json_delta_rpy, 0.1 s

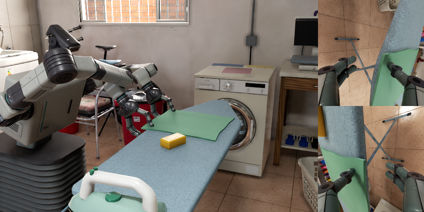R 558 113 869, 62 2 -79, -79 -1 -62, 69, tips 0 -45 145, 12 42 147, -12 41 147. L 565 354 868, 62 0 -78, 78 1 62, 70, tips 0 46 146, 12 -42 147, -12 -41 147. Camera 1205 -1122 1399, -40 87 -29, 91 41 -2

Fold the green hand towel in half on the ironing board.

{"right": {"position": {"x": -1.2, "y": 0.1, "z": 0.8}, "rotation": {"roll": -0.1, "pitch": -0.4, "yaw": 0.0}, "grip": 0.43}, "left": {"position": {"x": -0.8, "y": -0.1, "z": 0.5}, "rotation": {"roll": 0.0, "pitch": -0.2, "yaw": 0.0}, "grip": 0.43, "thumb": {"thumb_x": 0.0, "thumb_y": -1.0, "thumb_z": 0.2}}}
